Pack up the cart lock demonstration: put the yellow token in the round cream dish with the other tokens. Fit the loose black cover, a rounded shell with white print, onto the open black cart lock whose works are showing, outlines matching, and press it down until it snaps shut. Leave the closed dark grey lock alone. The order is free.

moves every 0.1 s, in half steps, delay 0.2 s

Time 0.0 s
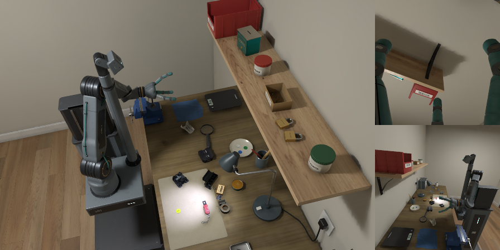C548 R456791583598507517484493598142t500418647i571541647m429541647e377729521

R498498498
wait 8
R502500492500502502500t500501500i499500500m501500500
R513510479496506506500t500503501i496498502m504498502
R515510475496508506500t500507502i491495503m509495503
R511508481t500502501i498499501m502499501
Rt500504501i495497501m505497501
Rt500497499i505503498m495503498
hold
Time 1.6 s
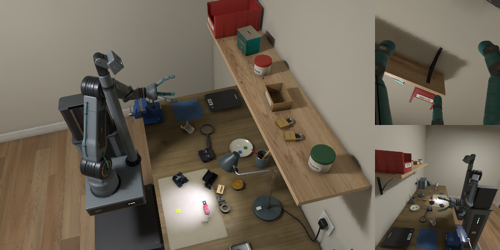C548 R458793580599510513487494599136t500423648i565538649m435538649e378729521

Rt500496498
Ri502501499m498501499
hold
hold
R498496496
R496496496
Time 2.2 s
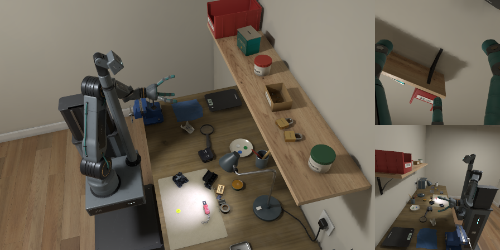C548 R458793580599510513488494599142t500420646i569540647m431540647e378729521

hold
hold
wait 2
R490450495522506503500t500501501i499499500m501500500
R482400491544512505500t500502500
R471354486564516510500t500506502i495497502m505497502
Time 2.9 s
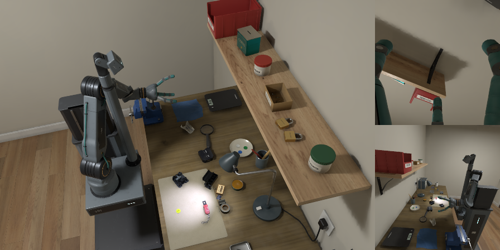C548 R457791580599510513488492599142t500420646i569540647m431540647e378728520

R465336482575518512500t500503500i498499500m502498500
R461328478581516517500t500505501i492496502m507495502
R458326472587514519500t500501499i499499499m501499499
R456326465589512521500t500503501i496497501m505498501
R452328461589510523500t500510502i487493503m513493503
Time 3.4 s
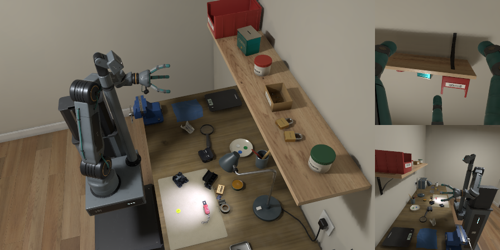C548 R451761577599514507502446584131t500426648i563536648m437536648e370720502

R452328455589508525500t500502500i498499500m502499500
R453330451591506527500t500507501i491495501m508495501
R457330445591504527500t500497499i505503498m495503498
R461332440589502527500t500505500i495497500m505497500
R472332432589504525500t500499498i503502498m497502498
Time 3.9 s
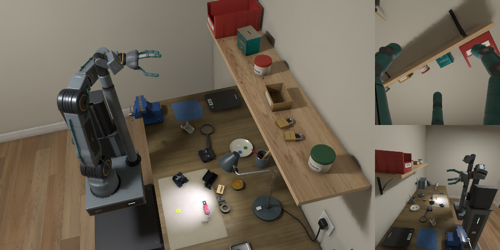C548 R442728569596525514519409537115t500432649i555532649m444532649e365717483

R480334427587506523500t500505500i495497500m505497500
R497340418587510523500t500497499i505503498m495503498
R511348406587514521500t500499499
R532366390585522521500i504502498m496502498
R547386377583530521500t500501499i502501499m498501499
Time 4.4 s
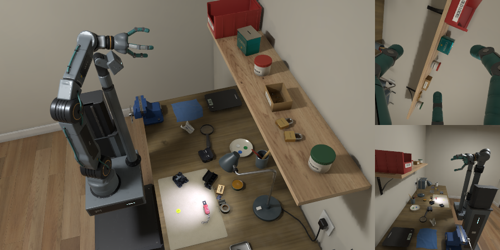C548 R439696555592529526535409478118t500433647i558533648m442534648e362716473

R562420363577540524500t500505500i495497500m504497500
R569452354573546526500t500502500i497499500m503498500
R571492348567552528500t500505501i495497501m505497501
R567524346563554528500t500501500i499499500m502499500
R559556349558554529500t500503501i493496501m506496501
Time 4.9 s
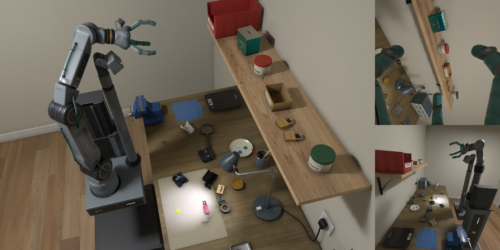C548 R451681529593533519536441427113t500436647i556532647m444532647e361716472

R550582355554554531500t500500499i499500499m501500499
R540604366550552533500t500503500i494497500m506497500
R531620374546550533500t500500499i502501499m499501499
R523634385542548530500
R518642395538546528500i502501500m498501500
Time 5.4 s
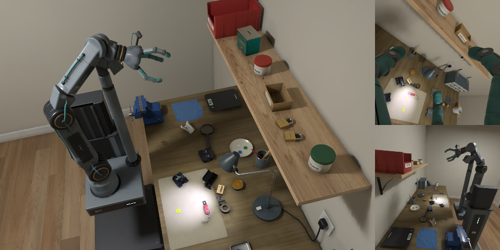C548 R461697501588548502513479403103t500439647i551530647m449529647e354717469

R513650405537542526500
R511656412535540526500t500502500i498499500m502499500
R507660418533538526500t500501500i499499500m501499500
R504662422531536524500t500502500
R504662426531536522500
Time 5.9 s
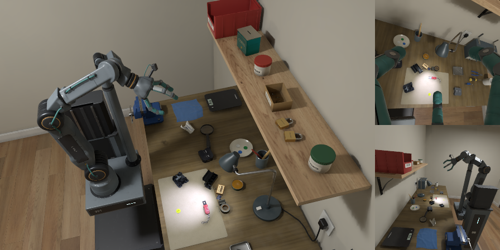C548 R464727482577564493487505401104t500439646i552530647m448530647e345718471

R502662430529536522500i499500500m501500500
R500662432529536520500t500504500i494497500m506497500
R496662434529536520500t500502500i498499500m502499500
R494662434531538520500t500504500i495497500m506497500
R492664433531540520500t500499500i500499500m500499500
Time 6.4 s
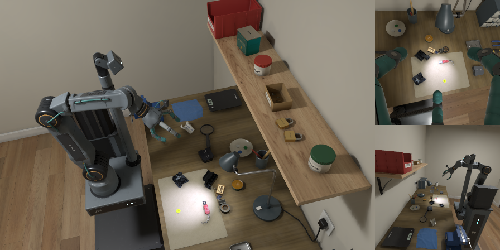C548 R464760468564576490462521410097t500443646i549528647m451528647e346718475

R494664436531542518500t500500501i501500500m499501500
R492664435529544518500i501501500m498501500
R492664437529544516500t500501500i501501500
R492666437529546516500i498499500m501499500
R492666437529548516500i499500500m501500500
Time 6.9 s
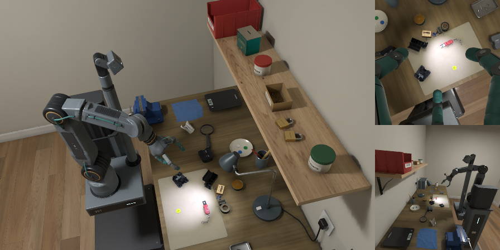C548 R463793456552585491435532431097t500443647i549528647m451528647e357716476

R492664437529552516500i500500499
R489664439527552516500i501500500
R485662439525552515500
R483656445521550515500
R481638451517546515500
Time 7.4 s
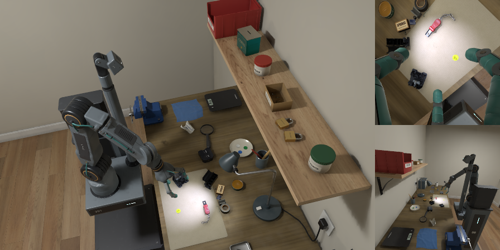C548 R462826444539592494413534464096t500444646i549528646m452528647e380718468

R484596465511532511500
R489552479
R492520492502508502500
hold
R498500500
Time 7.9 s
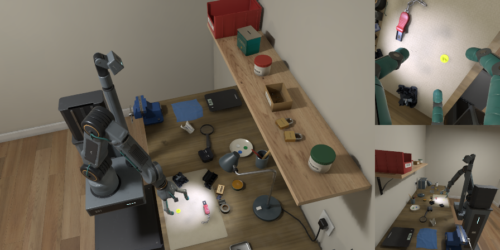C548 R459845437532595494406530485096t500444646i549528647m452528647e395723460

hold
hold
R504518502503500516500t500506500i495497500m505497500
R506540502506500532500t500512500i489494500m510494500
R508566502509500545500i489494499m510494499
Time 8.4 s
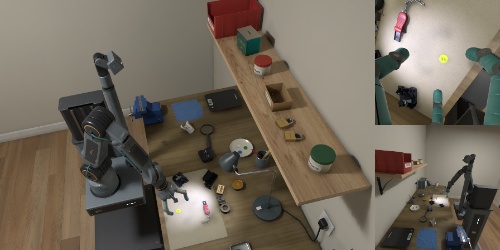C548 R459845438530595494405529486094t500445646i548527647m453528647e396723460

R508580500509500547500t500511495i489494495m510494494
R506584500508500539500t500511491i490494490m510494490
R504580500506500528500t500512488i489494488m511493488
R502568502t500512490i491495490m510494491
R500554502i492495495m508495495
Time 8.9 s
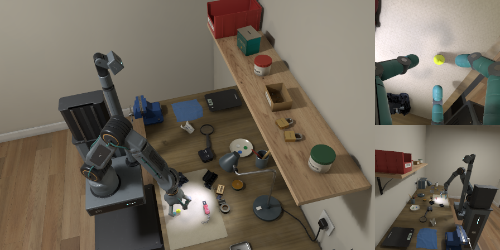C548 R460860438503600500401503487054t500464638i530517638m470518637e415734455

R498542502i498499498m502499498
R498532500t500502500i496498500m503498500
R498520500t500503500m502499500
Rt500494504i496498499m504498499
Rt500500499i491495497m510494497
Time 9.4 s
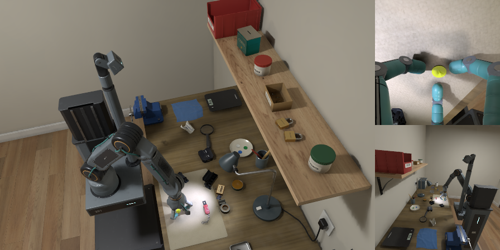C548 R460869438500600501401500487037t500473633i523513632m477513633e422739452

hold
hold
Rt500501499i496498499m504498499
Rt500502500i497498500
Rm502499500
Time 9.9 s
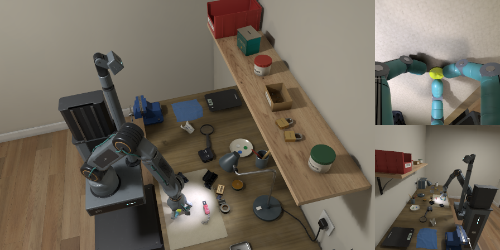C548 R460869438500600501401500487023t500474631i514508630m487508630e422739452

R498494500t500503500i497498500m502499500
R498488500t500503500m503498500
R498480500t500503500i497498500
R498472500t500503500m504498499
R498464500t500504500i496498499
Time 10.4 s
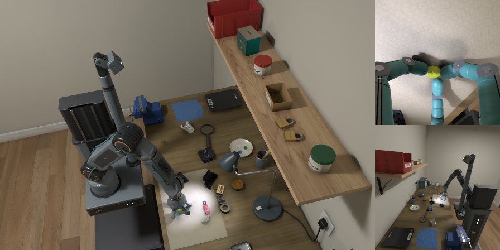C548 R460868438500600501401500487018t500476632i512507631m488507631e421739453

R498456500t500504499
R500450500m504497498
R500448498
R500460498
hold
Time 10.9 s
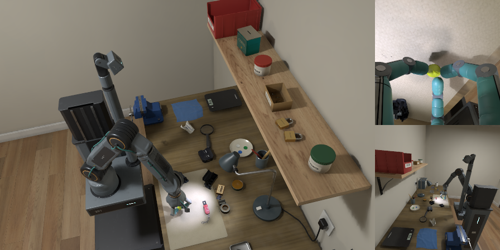C548 R460860438500600501401500487017t500477633i511507632m489507632e416734455

R498490500
hold
hold
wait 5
R502478538497486486500
R510456577494472472500
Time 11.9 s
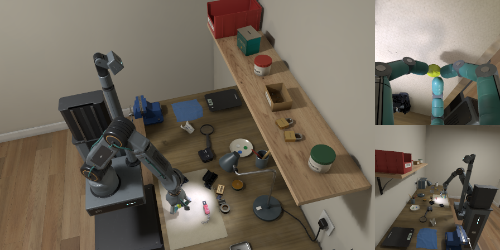C548 R460857438500600501401500487017t500477633i511507632m489507632e414733455

R523442616488456459500
R540442633484444457500
R560450640482432463500
R574458642482424471500
R586464641479416481500
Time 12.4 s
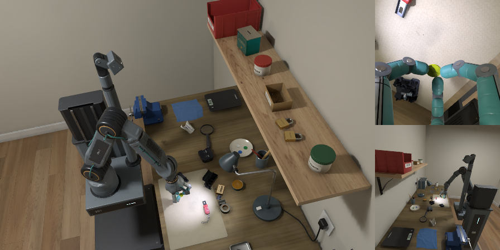C548 R465849455520598496409517463017t500477633i511507632m489507632e404726468

R594470640479412489500
R600476636476408495500
R605480632476404499500
R609484628476402499500
R613488627476402499500
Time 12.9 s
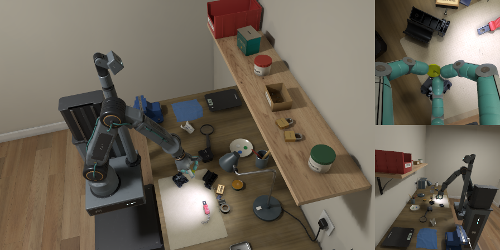C548 R484843483532595497447516417017t500477633i511507632m489507632e409728480

R617492623476404497500
R619496619478406495500
R624500613479410489500
R626506607479416483500
R630512600480422473500
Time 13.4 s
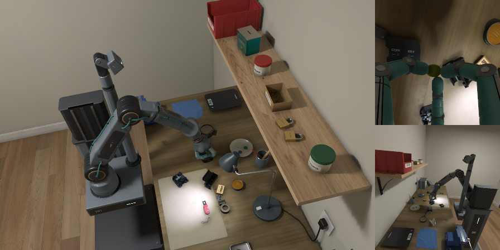C548 R507841508533594503509500400017t500477633i512507632m489507632e424739491

R635518592480430465500
R634526572484442459500
R625530553486454457500i495498497
R588524529492470467500
R549514513
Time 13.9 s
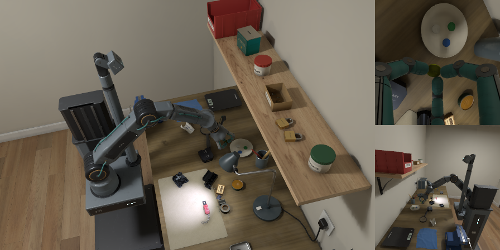C548 R533844527547588510553480418017t500477633i512507632m489507632e438756499

hold
hold
R502498496
Rt500503498i497496497m504498497
R502500498500500502500
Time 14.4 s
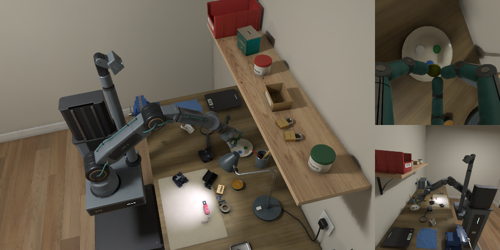C548 R542847530555582512559472424017t500477633i511508632m489506632e440760500

R516518501497500516500
R530536504494500532500
R536556506492500540500
R536564508492500540500
R526566505494500530500
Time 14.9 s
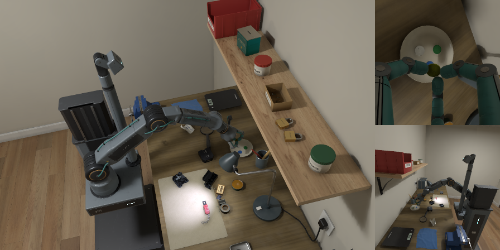C548 R545851530547587510561476425017t500476633i511507632m490507631e447771501

R518564503497500520500
R510554501
R504544500m503499498
R502530500t500502499i498499499m501499499
Rt500499500i501500500m499500500
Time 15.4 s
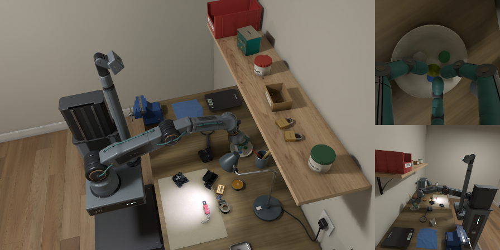C548 R550864531532595507565484425017t500476633i511507632m490507631e455796503

Rt500497500i502501500m498501500
Rt500496500i504502500m496502500
Rt500499500i507504501m493504501
Rt500503500
Rt500504500m495502501
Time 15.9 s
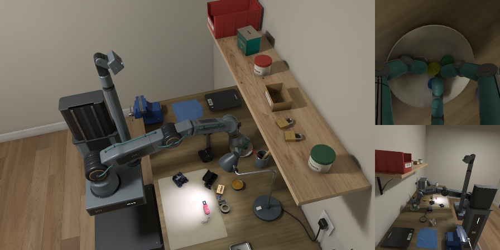C548 R550867531532595507565484425023t500473633i514508632m487508631e455798503

Rt500504500
hold
hold
hold
R498496498
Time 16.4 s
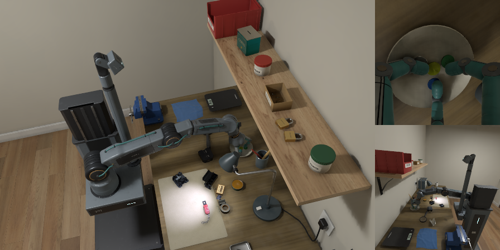C548 R550867531532595507565484425027t500478633i518511633m481510632e455798503

R498482498
R496466498
R482444495502504496500
R465430490504508492500t500499500i501501500m499501500
R441418485509516488500t500489501i510506502m490506502
R415412479513522487500t500491501i507504501m493504501
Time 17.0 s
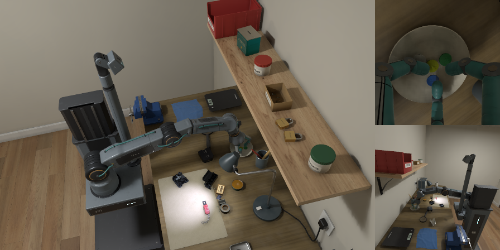C548 R549862531532594507564484425027t500478633i519511633m481510632e453788503

R393414474515528487500t500492501i510505503m491506503
R377420471517532487500t500494506i510505510m490506510
R370432468519534491500t500493506i511506511m489507511
R364440466520534495500t500481511i512507507m489506507
R362452464526532505500t500489508i507505504m493504505
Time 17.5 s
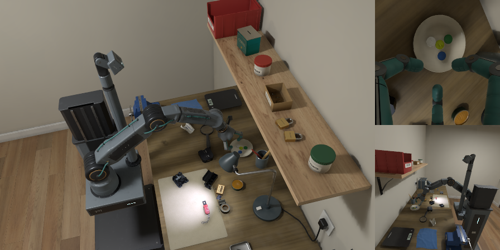C548 R532845527543590509549486414056t500466637i532518640m468519640e435752498

R362466464535526516500t500482505i513508502m487508502
R370488462542520528500
R384510465546512537500t500491500
R413518475538506532500
R451512487527502522500
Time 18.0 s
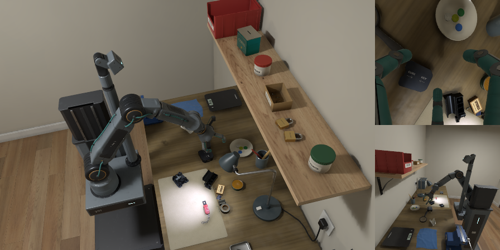C548 R506838520539590520531508405096t500444647i548528647m452528646e419735489

hold
hold
hold
hold
R498502500498498502500
